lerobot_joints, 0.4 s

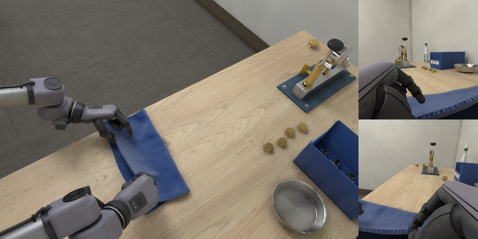R joints -2 -7 88 35 -36 -10, 512 -111 75, 25 56 -79, 97 -8 24, 0, tips 15 39 125, 21 52 126, 5 44 67, -12 42 59, -27 39 54. L joints 8 -5 65 81 -31 -57, 539 44 39, 31 -67 -68, -90 2 -43, 16, tips 15 -25 125, 22 -68 125, 5 -44 74, -11 -40 66, -27 -38 59. Torso joints 708. Base. Camera 404 -369 757, 37 44 -82, 85 -52 10
{"right_j1.pos": -1.7, "right_j2.pos": -6.9, "right_j3.pos": 88.1, "right_j4.pos": 34.9, "right_j5.pos": -36.0, "right_j6.pos": -10.0, "right_grip.pos": 0, "right_thumb_x.pos": 14.8, "right_thumb_y.pos": 39.3, "right_thumb_z.pos": 125.1, "right_index_x.pos": 20.8, "right_index_y.pos": 52.4, "right_index_z.pos": 126.2, "right_middle_x.pos": 5.0, "right_middle_y.pos": 44.1, "right_middle_z.pos": 66.7, "right_ring_x.pos": -11.6, "right_ring_y.pos": 41.7, "right_ring_z.pos": 58.8, "right_little_x.pos": -27.5, "right_little_y.pos": 39.3, "right_little_z.pos": 54.2, "left_j1.pos": 8.4, "left_j2.pos": -4.7, "left_j3.pos": 64.9, "left_j4.pos": 80.9, "left_j5.pos": -31.2, "left_j6.pos": -56.7, "left_grip.pos": 16, "left_thumb_x.pos": 15.1, "left_thumb_y.pos": -25.2, "left_thumb_z.pos": 124.6, "left_index_x.pos": 22.3, "left_index_y.pos": -67.8, "left_index_z.pos": 125.5, "left_middle_x.pos": 5.0, "left_middle_y.pos": -43.8, "left_middle_z.pos": 74.2, "left_ring_x.pos": -11.3, "left_ring_y.pos": -40.1, "left_ring_z.pos": 65.9, "left_little_x.pos": -27.1, "left_little_y.pos": -37.7, "left_little_z.pos": 59.4, "t1.pos": 707.7, "forward.pos": 0.0, "left.pos": 0.0, "turn_left.pos": 0.0}

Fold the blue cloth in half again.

{"right_j1.pos": -1.7, "right_j2.pos": -6.9, "right_j3.pos": 88.1, "right_j4.pos": 34.9, "right_j5.pos": -36.0, "right_j6.pos": -10.0, "right_grip.pos": 0, "right_thumb_x.pos": 15.3, "right_thumb_y.pos": 47.0, "right_thumb_z.pos": 122.1, "right_index_x.pos": 19.8, "right_index_y.pos": 43.9, "right_index_z.pos": 123.0, "right_middle_x.pos": 5.0, "right_middle_y.pos": 44.0, "right_middle_z.pos": 66.3, "right_ring_x.pos": -11.5, "right_ring_y.pos": 42.0, "right_ring_z.pos": 58.3, "right_little_x.pos": -27.5, "right_little_y.pos": 39.3, "right_little_z.pos": 54.3, "left_j1.pos": 8.2, "left_j2.pos": 0.4, "left_j3.pos": 64.2, "left_j4.pos": 93.1, "left_j5.pos": -33.5, "left_j6.pos": -65.1, "left_grip.pos": 17, "left_thumb_x.pos": 15.2, "left_thumb_y.pos": -24.6, "left_thumb_z.pos": 124.5, "left_index_x.pos": 22.3, "left_index_y.pos": -67.7, "left_index_z.pos": 125.1, "left_middle_x.pos": 5.0, "left_middle_y.pos": -43.8, "left_middle_z.pos": 73.5, "left_ring_x.pos": -11.4, "left_ring_y.pos": -40.2, "left_ring_z.pos": 65.6, "left_little_x.pos": -27.1, "left_little_y.pos": -37.7, "left_little_z.pos": 59.5, "t1.pos": 707.7, "forward.pos": 0.0, "left.pos": 0.1, "turn_left.pos": 0.0}
